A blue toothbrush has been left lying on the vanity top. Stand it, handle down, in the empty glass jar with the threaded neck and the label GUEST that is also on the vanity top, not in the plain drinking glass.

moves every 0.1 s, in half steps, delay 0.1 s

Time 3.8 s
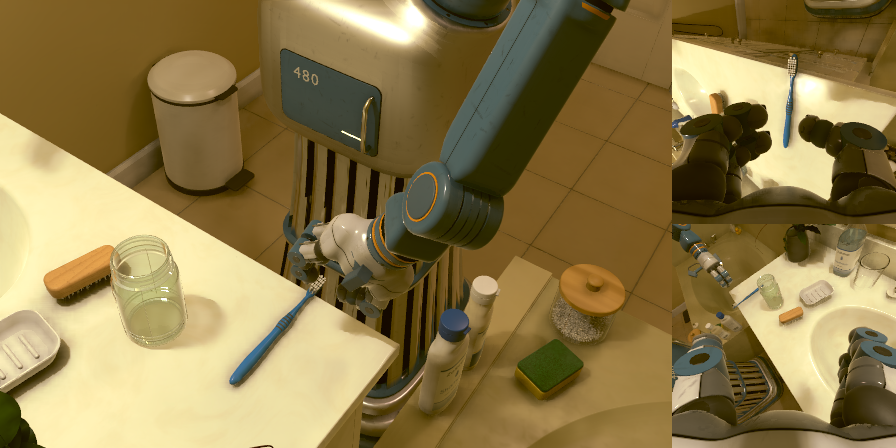C544 R404608453540557429409527470115t500428616i515570617m485570617e429529531 L507661391452582529573556461025t500525608i515477609m485477609e565554406

L489516506
L498504501497502500500
hold
L501498502500500500500
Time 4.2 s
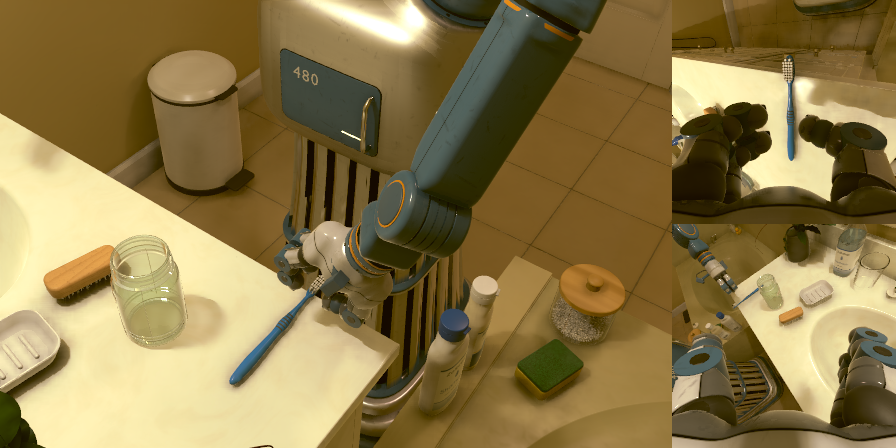C544 R404608453540557429409527470115t500428616i515570617m485570617e429529531 L505664392454584529571554455025t500525608i515477609m485477609e563555406

hold
R500500500
L498502501
L494510505496500495500
L487520510493500488500
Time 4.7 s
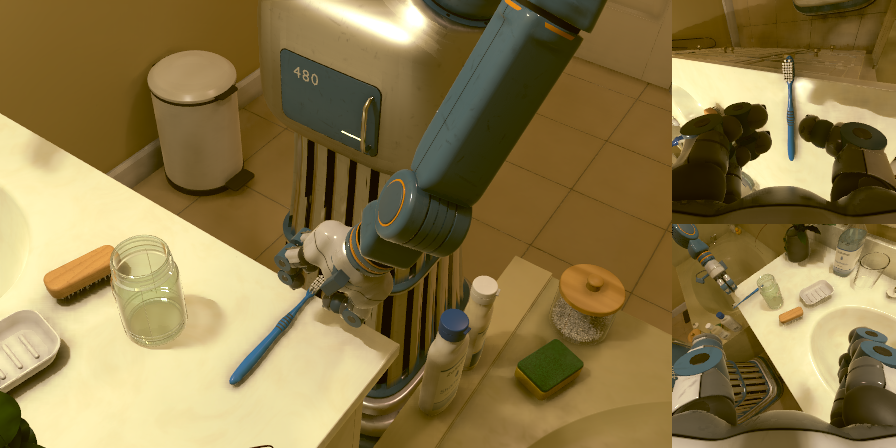C544 R404608453540557429409527470115t500428616i515570617m485570617e429529531 L505665392455584529571554455025t500525608i515477609m485477609e562555406

L484524515489502483500
L482524516487502480500
L484526515488500481500
L486528511491500489500
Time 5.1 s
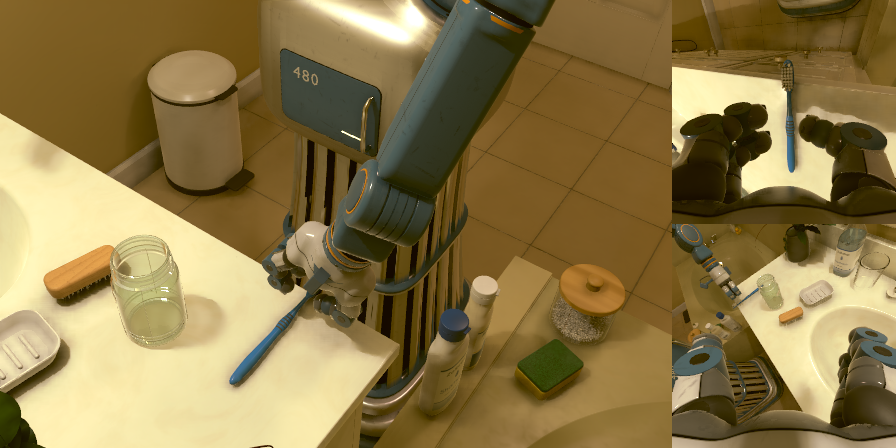C544 R404608453540557429409527470115t500428616i515570617m485570617e429529531 L501670395466592522577540450025t500525608i515477609m485477609e549554408

L489528509496500495500
L492524506
L494520505
L494516505
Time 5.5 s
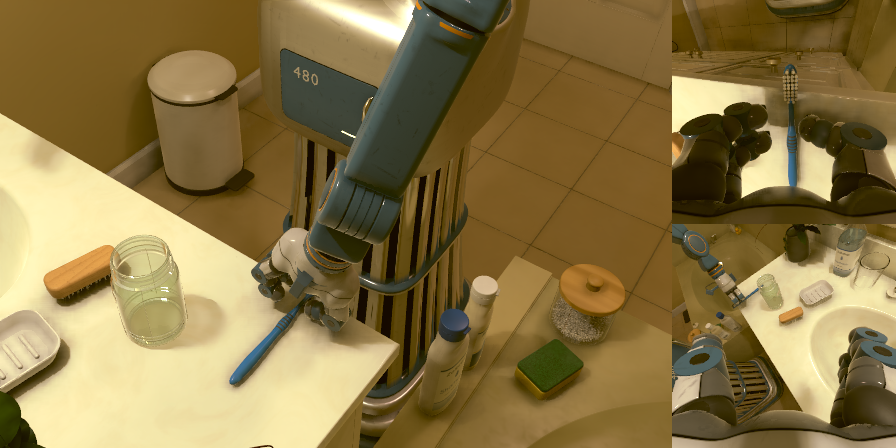C544 R404608453540557429409527470115t500428616i515570617m485570617e429529531 L499676397470593520578536449025t500524607i515477609m485477609e545557408

L495514506
hold
L495512506t500503503
Lt500504503
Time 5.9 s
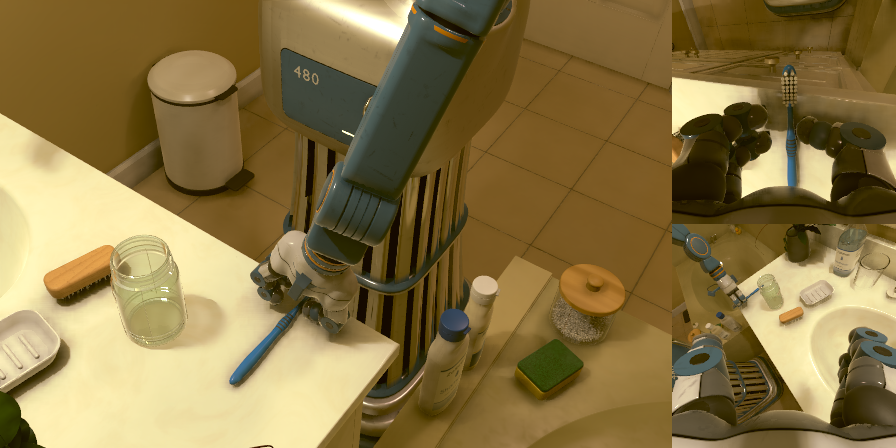C544 R404608453540557429409527470115t500428616i515570617m485570617e429529531 L499676397470594519579535449023t500522605i515477609m485477609e544557408

Lt500501503i500502500m500502500
Lt500498502i500504500m500504500
Li500504500m500504500
Lt500498502i500505500m500505500
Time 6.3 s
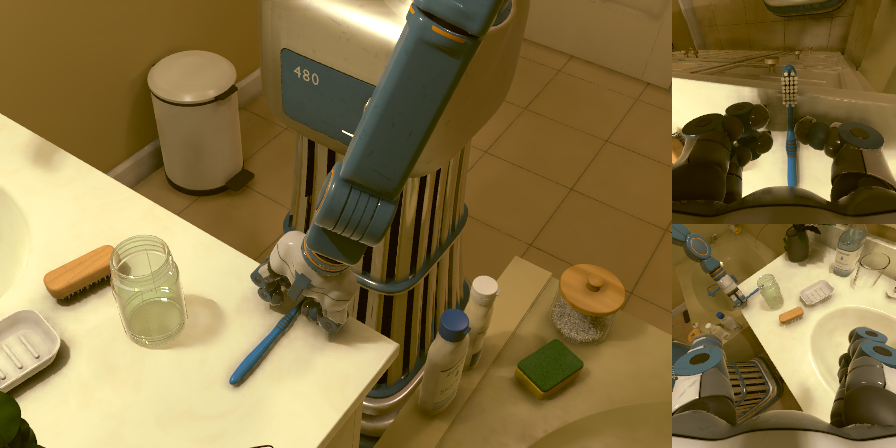C544 R404608453540557429409527470115t500428616i515570617m485570617e429529531 L499677397470594519579535449017t500519605i515479609m485479609e544557408

Lt500499503i500505500m500505500
Lt500499503i500505500m500505500
Lt500499503i500505500m500505500
Lt500498503i500505501m500505501
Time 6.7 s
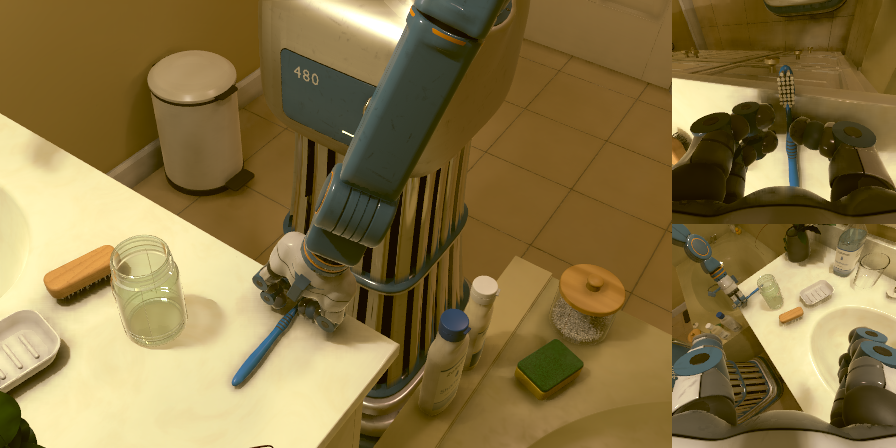C544 R404608453540557429409527470115t500428616i515570617m485570617e429529531 L499677397470594519578535449009t500516605i515484609m485484609e544558408

Lt500498503i500506503m500506503
Lt500498502i500506502m500506502
Lt500497502i500507500m500507500
L498506504t500497502
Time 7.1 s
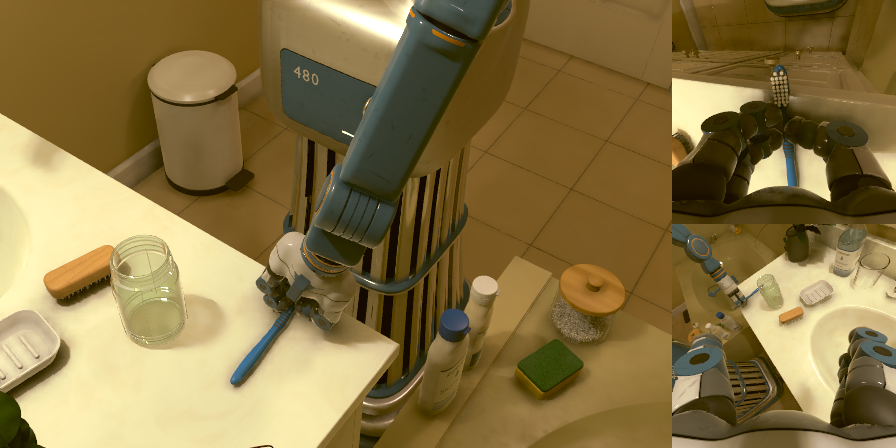C544 R404608453540557429409527470115t500428616i515570617m485570617e429529531 L498677397470593519578536449000t500511606i515489612m485490612e544558408

Lt500501500i500503498m500503498
Lt500500499i500503497
L498506504
L500504503
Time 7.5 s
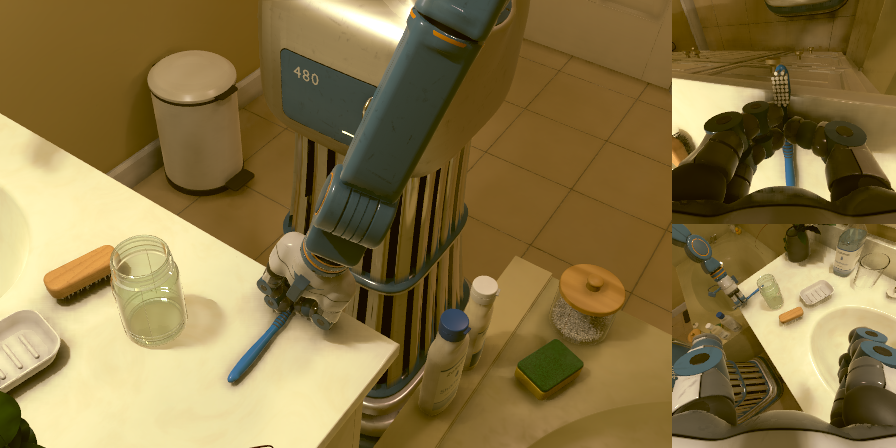C544 R404608453540557429409527470115t500428616i515570617m485570617e429529531 L498677397470593519578536449000t500511606i515490612m485490612e544558408

L500500503m500502498
L500498503
L500498503
L501498502500500500500i501501500m500502499
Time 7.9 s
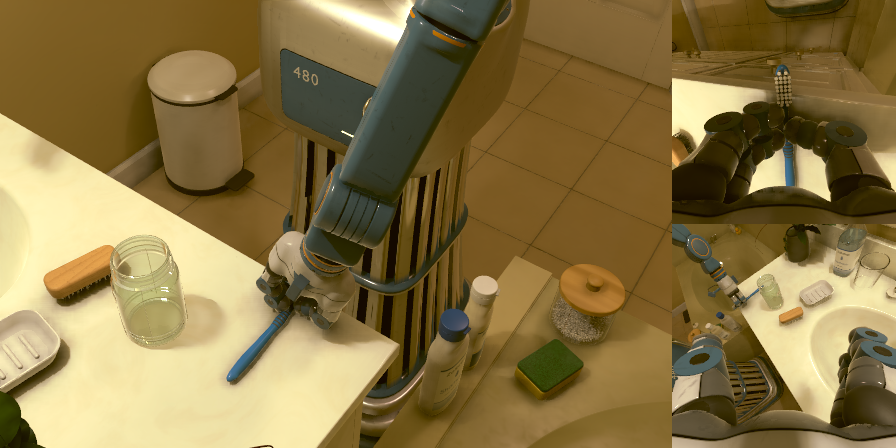C544 R404608453540557429409527470115t500428616i515570617m485570617e429529531 L498677397470593520578536449000t500512606i515491611m485491611e545558408

L501496502
L500496500
L500496500t500498499i501501500
L500496500t500498498m500502499
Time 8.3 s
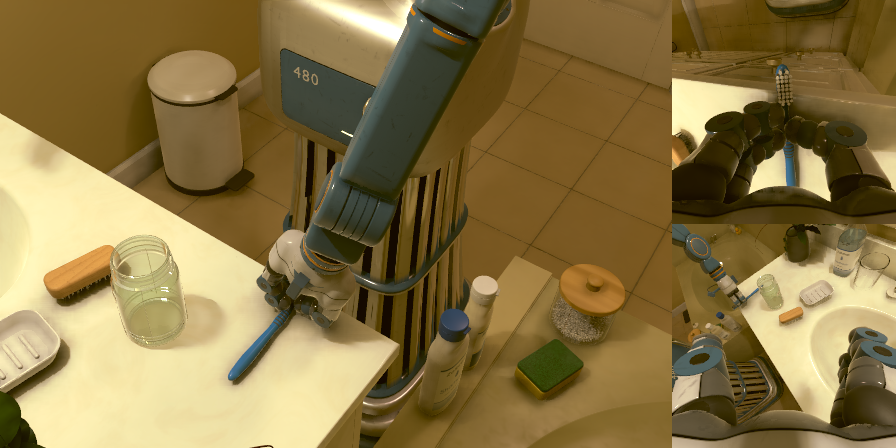C544 R404608453540557429409527470115t500428616i515570617m485570617e429529531 L498676397470593520578536449000t500512607i515491611m485491611e545557408

L500494500t500497498i501502499
L500494500t500497497m500503499
L500494500t500496497i500503499
L500494500
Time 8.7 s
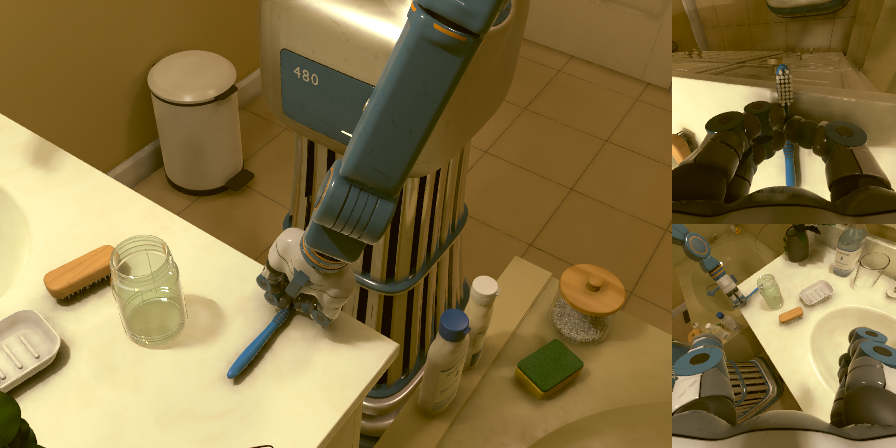C544 R404608453540557429409527470115t500428616i515570617m485570617e429529531 L498675397470593520578536449000t500512607i515492611m485492611e545556408

L500492500t500495496i501503498m500504498
L501488502t500494495i501504497m500504497
L501484502m500505497e495484506
L501480502t500493495
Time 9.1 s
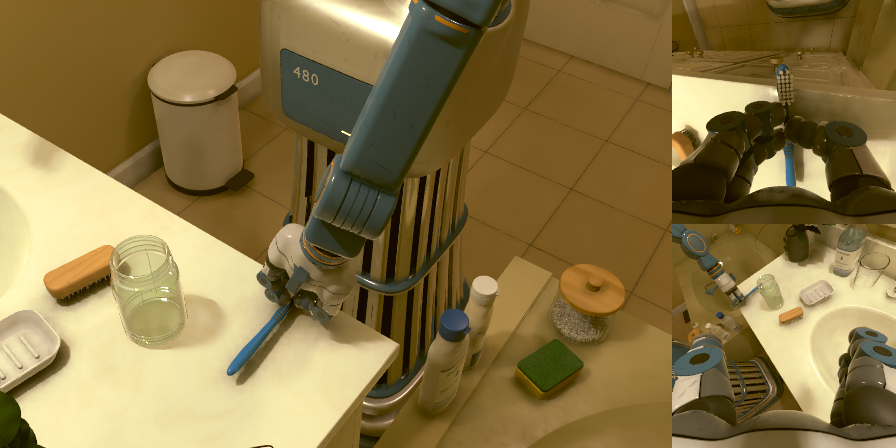C544 R404608453540557429409527470115t500428616i515570617m485570617e429529531 L498673397470593520578536449000t500512607i515492611m485492611e544554409

L500478500t500493494
L500484500t500492494i500504498m500505497
Lt500491493i500505497m500506496
hold
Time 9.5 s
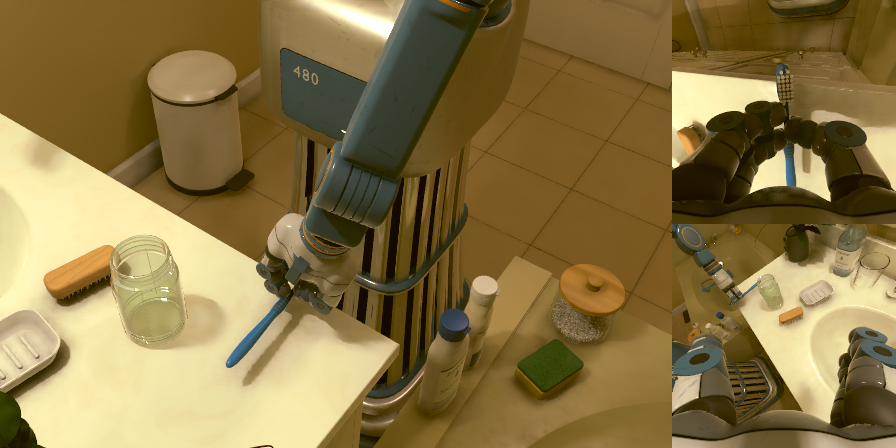C544 R404608453540557429409527470115t500428616i515570617m485570617e429529531 L498670397470593520578536449000t500512607i515493611m485493611e544551410

Lt500490492i500506496
L500496500t500490491m500507495
L500476500508496501500
L500454500517490502500t500489490i500507495m500508494
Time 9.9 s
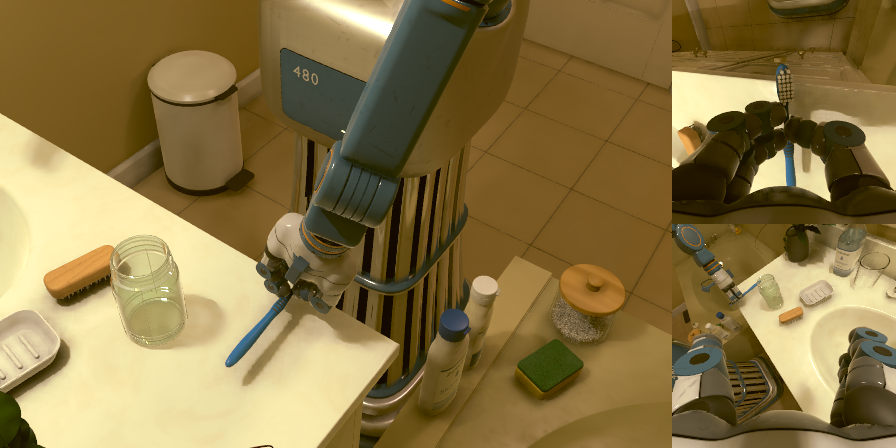C544 R404608453540557429409527470115t500428616i515570617m485570617e429529531 L498668397469593522579538451000t500511607i515493611m485493611e545550410

L496434498522484503500
L494422499528482504500t500488489i500508495
L493416500531482504500
L489418499531480504500t500487487i500508494m500509493
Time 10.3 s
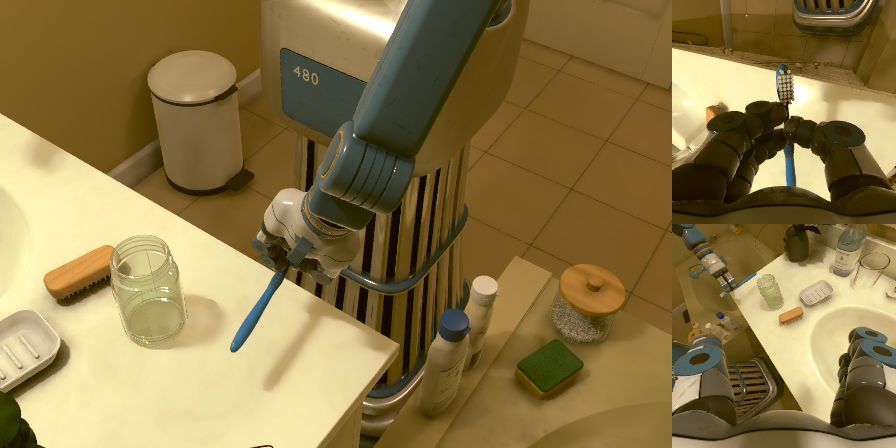C544 R404608453540557429409527470115t500428616i515570617m485570617e429529531 L497652397463586535583547470000t500511608i515493611m485493611e550543412

L484424499532480506500
L482430499534480504500
L480434500534480504500t500486486i500509493m500509493
L476438501532480506500
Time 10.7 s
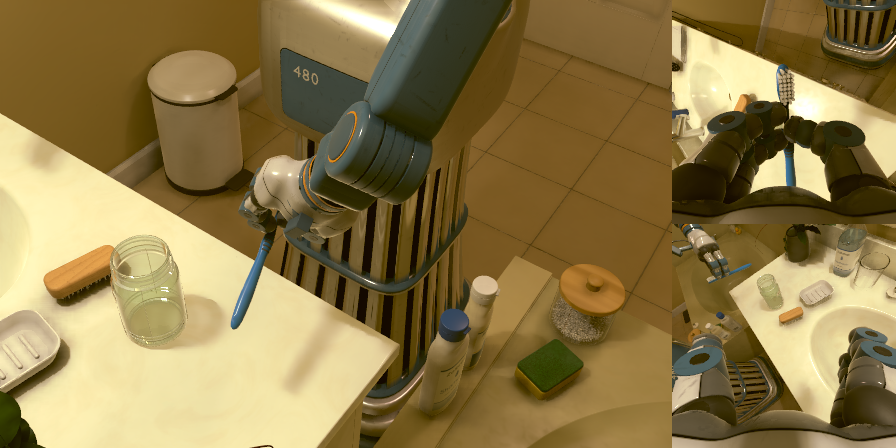C544 R404608453540557429409527470115t500428616i515570617m485570617e429529531 L492634397453573549584555499000t500511608i515493611m485493611e553541413

L472444499532480506500e498502501
L469448499531480504500
L466452501532480506500t500485485
L464456500532480506500
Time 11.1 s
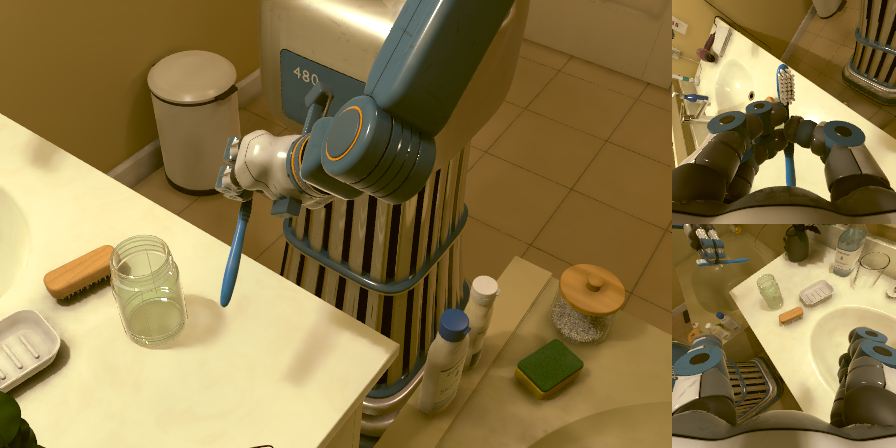C544 R404608453540557429409527470115t500428616i515570617m485570617e429529531 L486624397443560556580556522000t500511608i515493611m485493611e553541413

L463462498534480504500
L459466499534480504500
L456470501531480504500
L454474500531480504500
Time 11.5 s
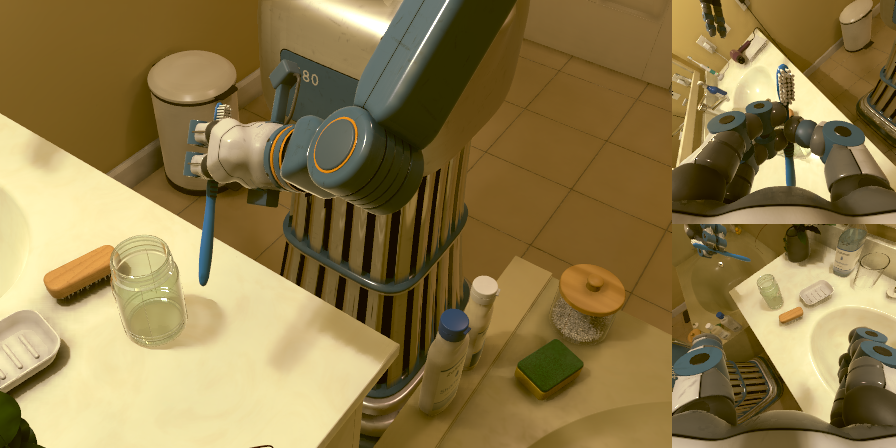C544 R404608453540557429409527470115t500428616i515570617m485570617e429529531 L477616396433544560574549546000t500511608i515493611m485493611e552545411

L454478500532478506500
L456482498532478506500
L457486500532480506500
L458488502531480504500t500485484i500508494m500509494
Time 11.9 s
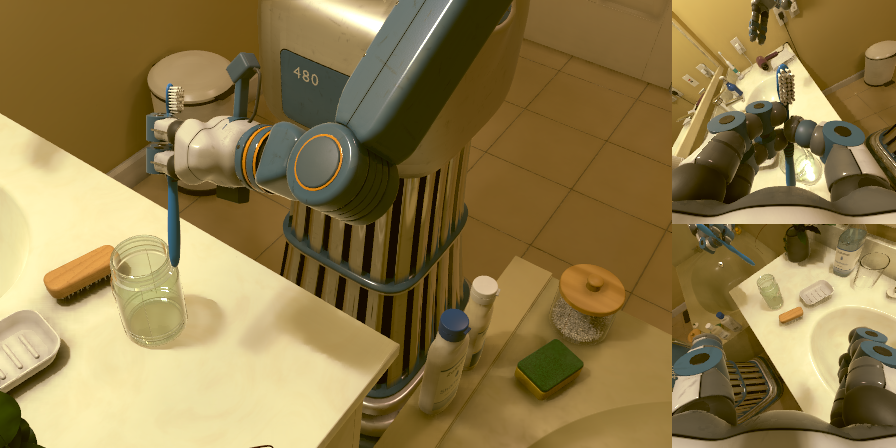C544 R404608453540557429409527470115t500428616i515570617m485570617e429529531 L467612396422527557563538568000t500511608i515493611m485493611e551549409

L463492501531480504500
L468494501528480504500
L477496500524484505500
L486498501518488504500
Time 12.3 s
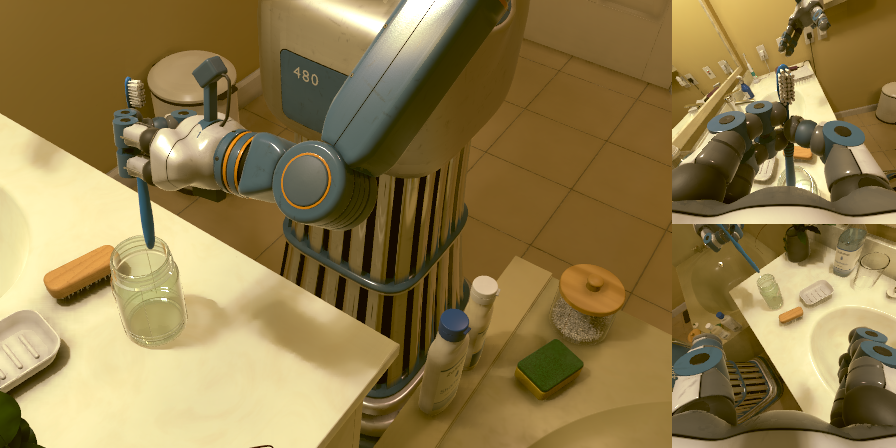C544 R404608453540557429409527470115t500428616i515570617m485570617e429529531 L460611396414512549551522583000t500511608i515493611m485493611e550553408

L494500502
L498500501
Lt500485483i500508495m500508494
hold
L500502500
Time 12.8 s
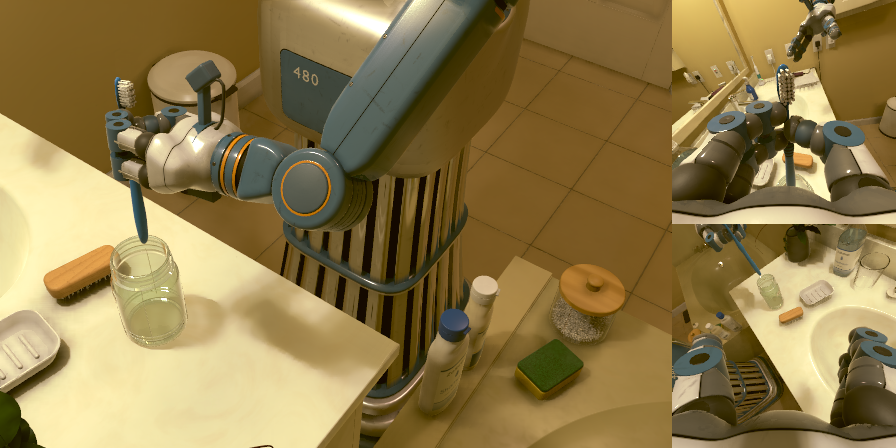C544 R404608453540557429409527470115t500428616i515570617m485570617e429529531 L459611396413510548549520585000t500511608i515493611m485493611e550554408

L498522501
L497546500
L498568497500498500500
L500580493
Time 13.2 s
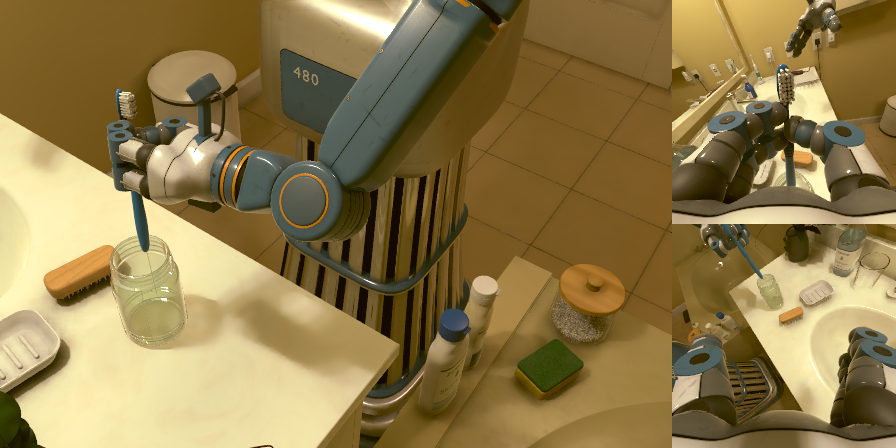C544 R404608453540557429409527470115t500428616i515570617m485570617e429529531 L459618395413510548549521585000t500511608i515493611m485493611e549561406

L501584494t500484482
L501580494
L501568494
L500554497t500484481i499507495m500507495e484546499
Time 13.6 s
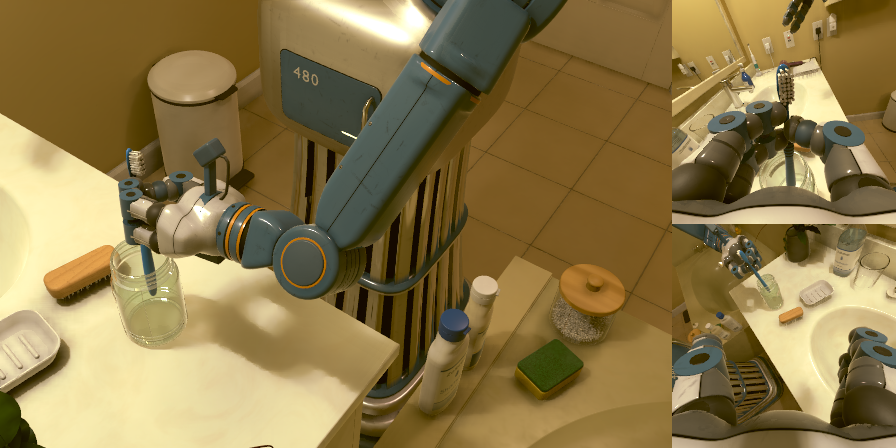C544 R404608453540557429409527470115t500428616i515570617m485570617e429529531 L459636394413510548549520585000t500511608i515493611m485493611e546576404

L502540499e484530502
L500528500e488524501
L500514500e496512501
L500504500e502506499
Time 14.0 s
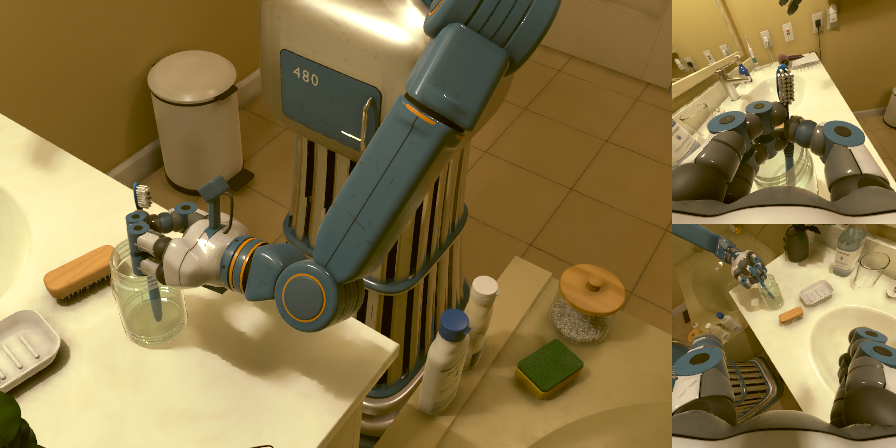C544 R404608453540557429409527470115t500428616i515570617m485570617e429529531 L459644394413510548549520585000t500511608i515493611m485493611e543581404

hold
hold
Lt500487487i500505497m500505497
Lt500495496i500502499m500502499
Lt500501500i500499500m500499500
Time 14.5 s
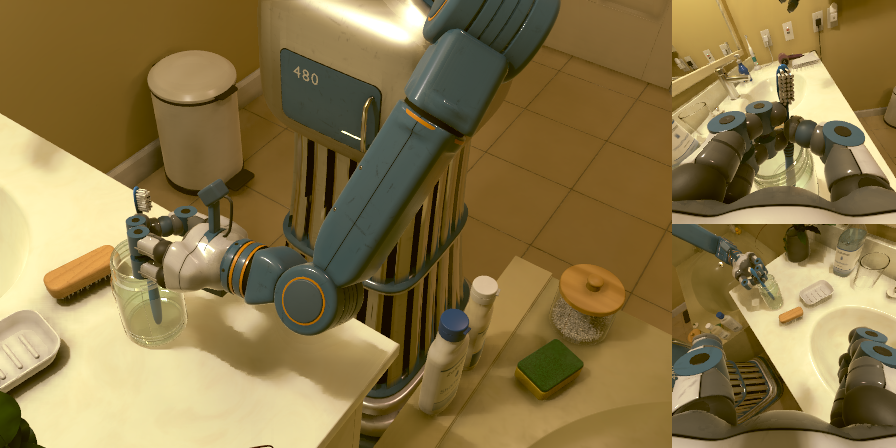C544 R404608453540557429409527470115t500428616i515570617m485570617e429529531 L459644393413510547549521585000t500511608i515493611m485493612e544582404

Lt500502500i500499501
Lt500502500i500498501m500498501
Lt500503500i500497500m500497501
Lt500506499i500492498m500490500
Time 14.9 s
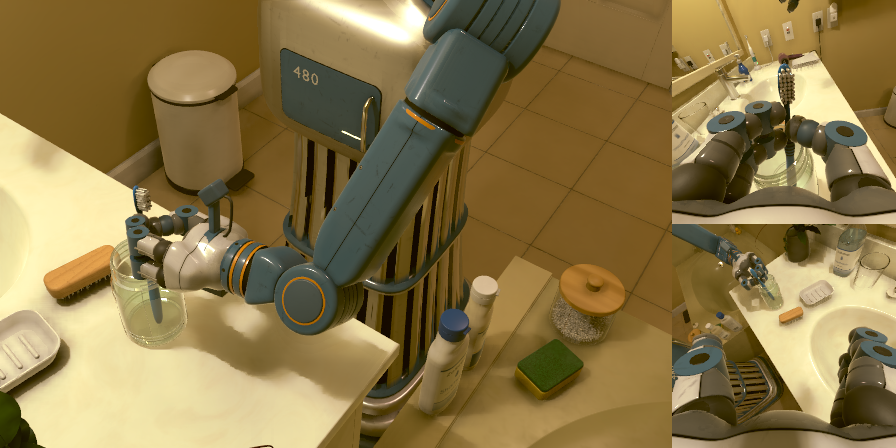C544 R404608453540557429409527470115t500428616i515570617m485570617e429529531 L459644393413510547549521585000t500513608i515491612m485491612e544582404

Lt500511499i500487498m500487499
Lt500514500i500484499m500483498
Lt500515500i500479501m500484499
Lt500519504m500483501
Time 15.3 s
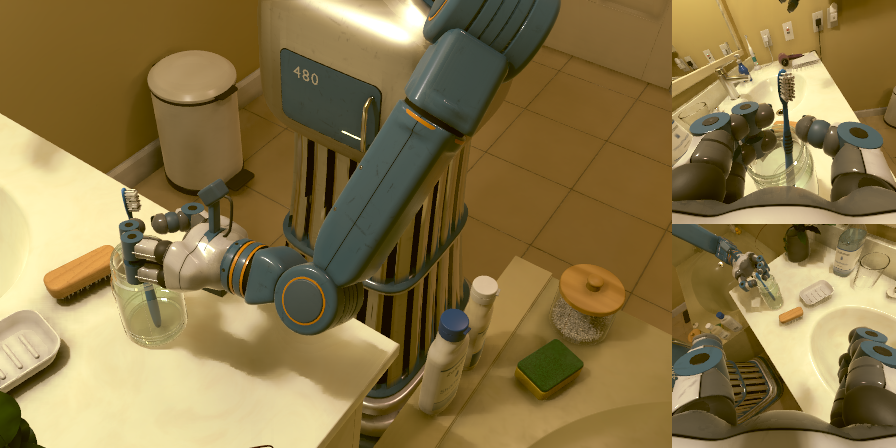C544 R404608453540557429409527470115t500428616i515570617m485570617e429529531 L459644393413510547549521585027t500526608i515477610m485477610e544582404

Lt500519506i500479505m500479505
Lm500484505
hold
hold
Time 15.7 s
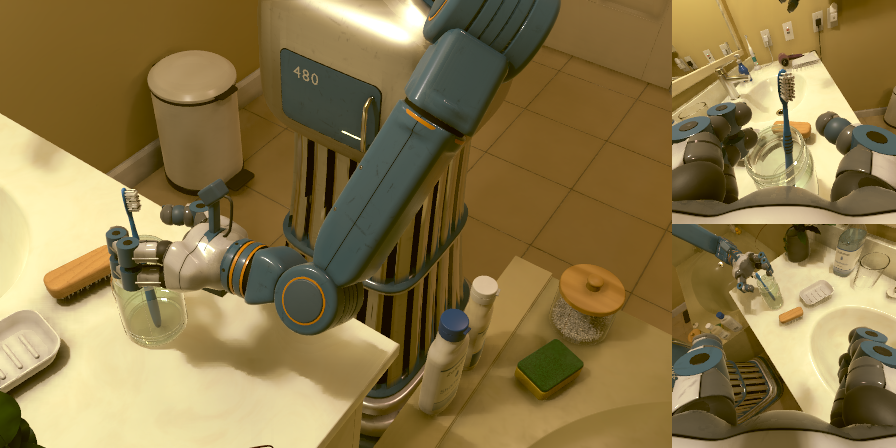C544 R404608453540557429409527470115t500428616i515570617m485570617e429529531 L459644393413510547549521585062t500544613i515459615m485459615e544582404

hold
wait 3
L502498499
L506498498
L521494489
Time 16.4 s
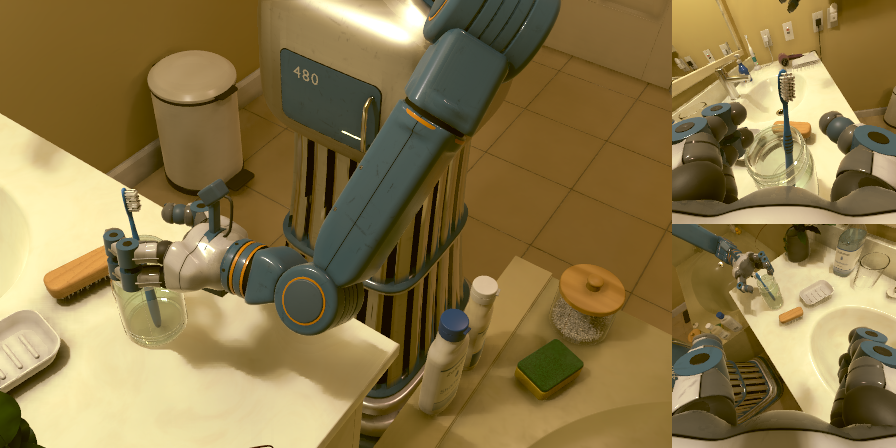C544 R404608453540557429409527470115t500428616i515570617m485570617e429529531 L459644393413510547549521585066t500545614i515457615m485457616e544581404

L540490480
L560478467
L572466460
L575458460
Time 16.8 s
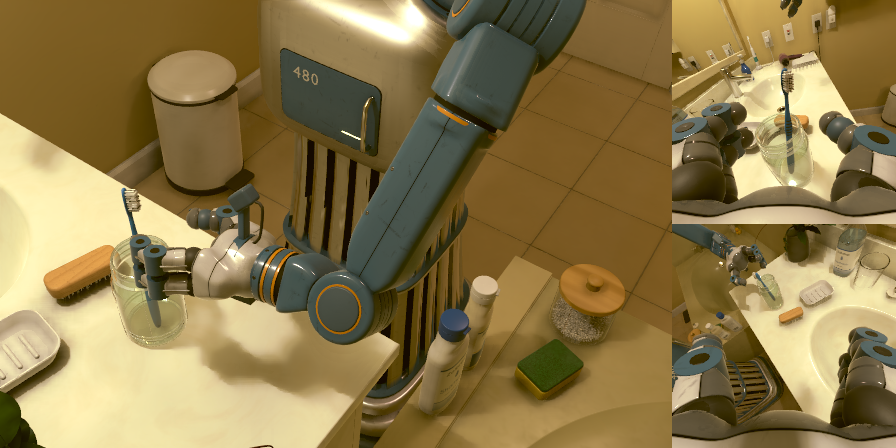C544 R404608453540557429409527470115t500428616i515570617m485570617e429529531 L471640386412511547548521585066t500545614i515457615m485457616e551578403

L569454465
L554458472
L539468478
L520482490
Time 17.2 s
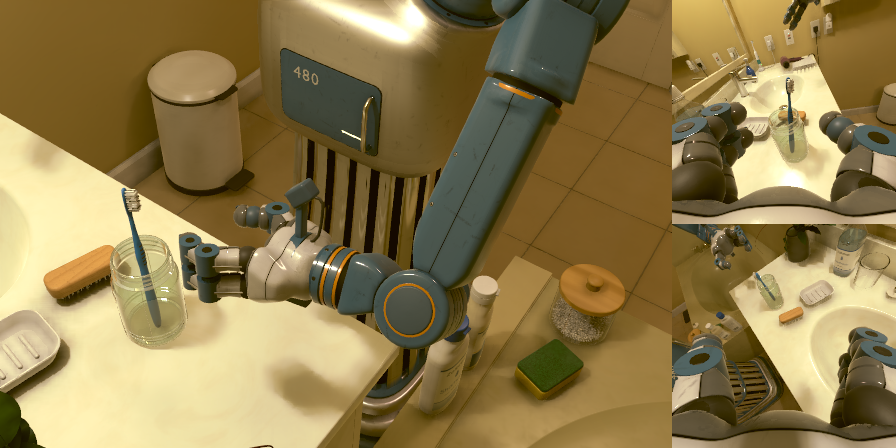C544 R404608453540557429409527470115t500428616i515570617m485570617e429529531 L483631380413511547549521585066t500545614i515457615m485457616e559571402

hold
hold
hold
hold
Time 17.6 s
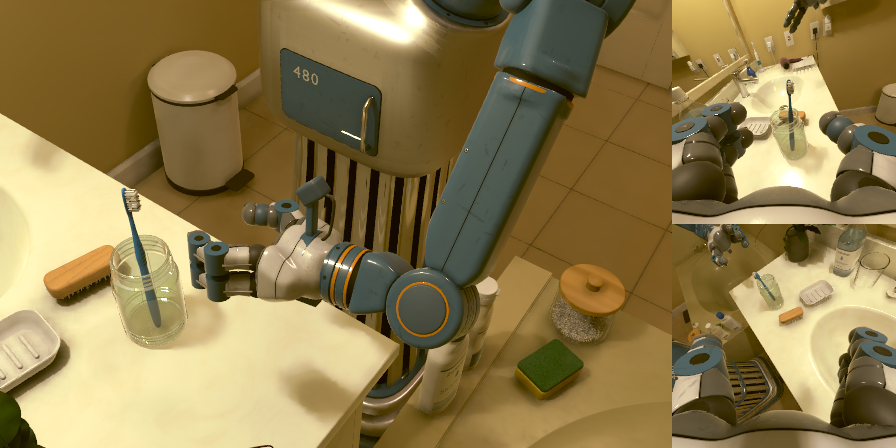C544 R404608453540557429409527470115t500428616i515570617m485570617e429529531 L484631380413510547549521585066t500545614i515457615m485457616e559571402

hold
hold
hold
hold
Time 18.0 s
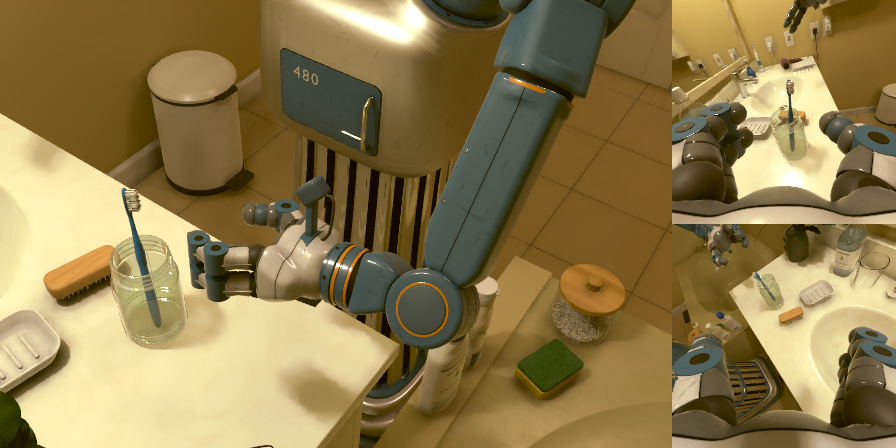C544 R404608453540557429409527470115t500428616i515570617m485570617e429529531 L484631380413510547549521585066t500545614i515457615m485457616e559571402

done
